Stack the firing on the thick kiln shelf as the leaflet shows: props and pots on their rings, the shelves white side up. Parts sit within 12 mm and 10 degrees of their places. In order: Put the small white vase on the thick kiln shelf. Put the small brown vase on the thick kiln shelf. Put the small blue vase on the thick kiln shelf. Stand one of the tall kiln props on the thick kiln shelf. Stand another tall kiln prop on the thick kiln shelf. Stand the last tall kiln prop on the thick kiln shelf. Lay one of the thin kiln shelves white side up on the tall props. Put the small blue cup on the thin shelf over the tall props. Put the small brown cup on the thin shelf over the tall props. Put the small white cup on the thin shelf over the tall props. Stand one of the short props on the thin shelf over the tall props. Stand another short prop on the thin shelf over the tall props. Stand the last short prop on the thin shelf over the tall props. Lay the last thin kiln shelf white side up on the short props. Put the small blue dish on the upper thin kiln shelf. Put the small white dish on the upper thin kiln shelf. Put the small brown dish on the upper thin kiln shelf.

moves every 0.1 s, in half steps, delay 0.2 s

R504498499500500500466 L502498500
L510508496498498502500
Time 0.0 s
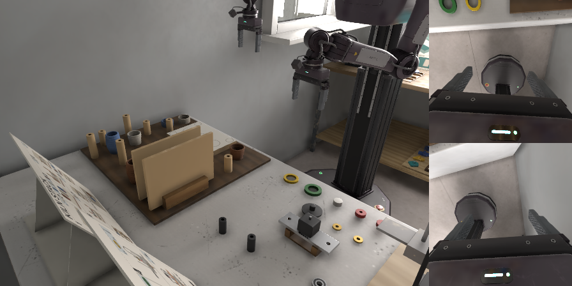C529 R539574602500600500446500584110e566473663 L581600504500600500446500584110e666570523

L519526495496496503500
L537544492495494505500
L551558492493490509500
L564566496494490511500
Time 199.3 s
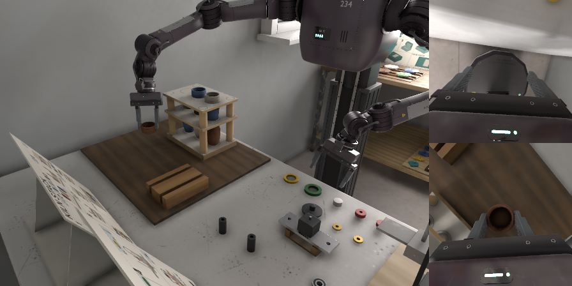C529 R440620507502594466400499494051e497533569 L599659476471596500433480571110e700575476

R536400533500494498500
R536404533500494498500
R538412535500494500500
R549438543502494500500
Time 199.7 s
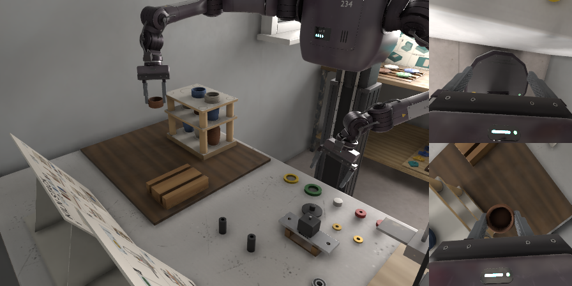C529 R447598514503594465400499490051e500524586 L599659476471596500433480571110e700575476

R561464553502492498500
R571482566500490498500
R576490571500490498500
R569502564500492498500
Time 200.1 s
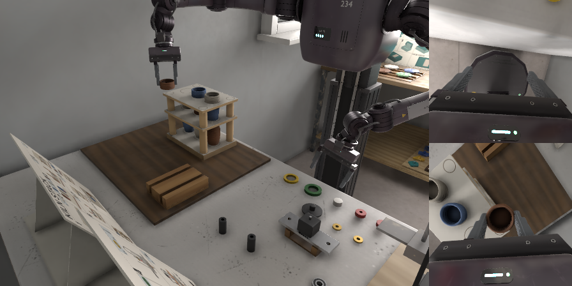C529 R459587525504594466401499485051e505521599 L599659476471596500433480571110e700575476

R555514552500494498500
R536532535500496498500
R519540517500496500500
R509534505500498500500
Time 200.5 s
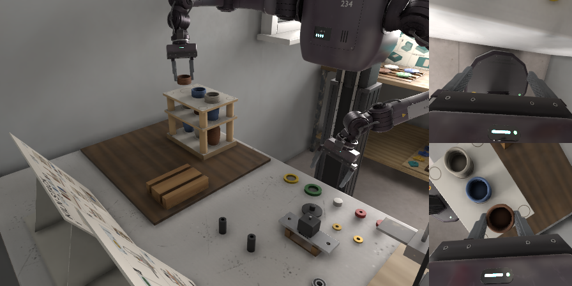C529 R472589538507594466402500480051e516523614 L599659476471596500433480571110e700576476

R504522499
R504510499
R504502499500500500514
R504498501500500500513
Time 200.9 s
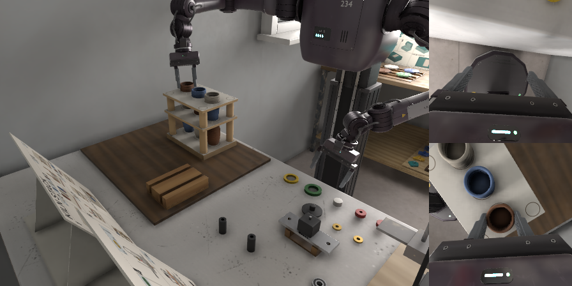C529 R473596539507594466402500478051e518524617 L599659476471596500433480571110e700576476

R504498499
hold
hold
hold
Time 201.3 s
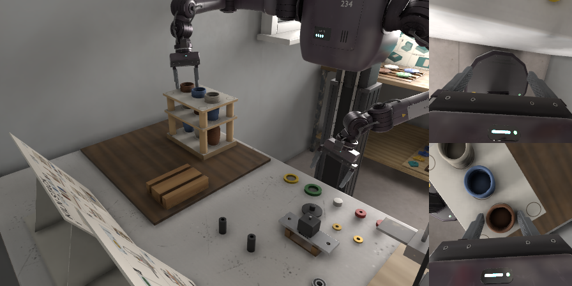C529 R474596539508594466402500478064e518524617 L599659476471596500433480571110e700576476

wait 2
R502480502
R502460502
R506444497
R510436488
R523444468
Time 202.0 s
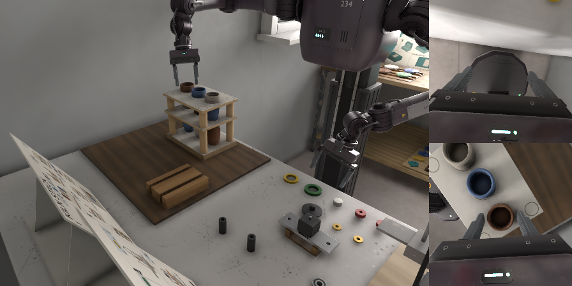C529 R473592539508594466402500478064e518524617 L599659476471596500433480571110e700576476

R537460452
R538470447e485488480
R533476452e485486480
R523482464e487490484
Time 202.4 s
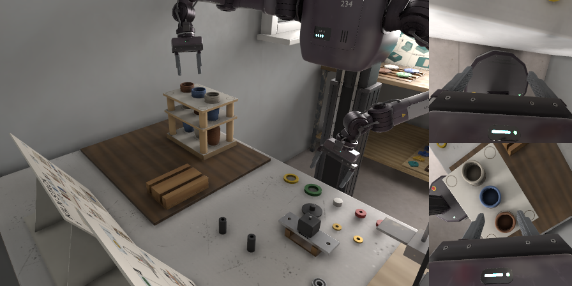C529 R478580533507594466402500479064e516523614 L599659476471596500433480571110e700576476

R515488477
R509492491
R506498497
hold
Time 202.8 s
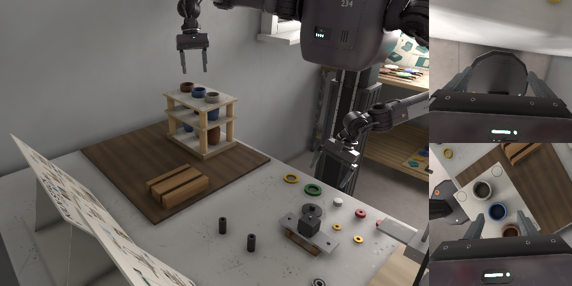C529 R483577524507594466402500479064e513521611 L599659476471596500433480571110e700575476

hold
hold
hold
hold
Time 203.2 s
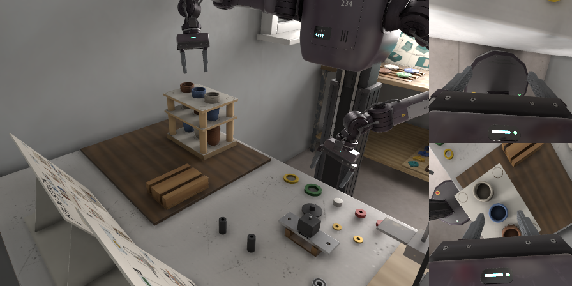C529 R483577524508594466402500479064e513520611 L599659476471596500433480571110e700575476

hold
hold
hold
hold
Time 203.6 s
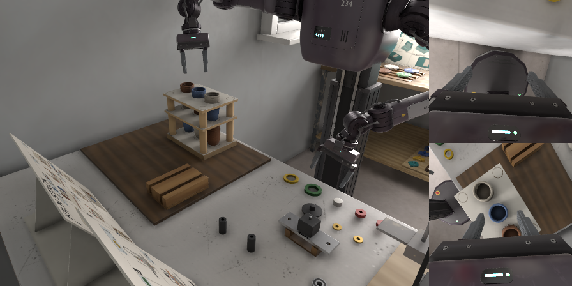C529 R483577524508594466402500478064e513520611 L599659476471596500433480571110e700575476

done
